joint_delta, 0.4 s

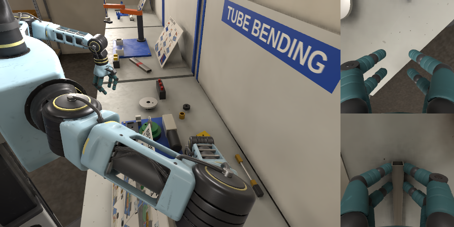R joints 80 78 -117 118 -111 60 -104, 350 -333 21, 0 0 -100, 87 -50 0, 13, tips 19 -14 130, 19 16 130, -19 16 131, -19 -14 130. L joints 97 75 -109 125 -96 78 -122, 381 282 149, 0 0 -100, -99 -14 0, 36, tips 19 26 131, 19 -26 131, -19 -26 131, -19 26 131. Torso joints 741. Base. Camera 0 -564 685, 55 57 -62, 73 -69 2

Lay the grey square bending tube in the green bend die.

R507508504509504510497487t500520490i500468481m500467480r500530482 L500501500500497502501501i500500500m500500500r500499500 B500500500
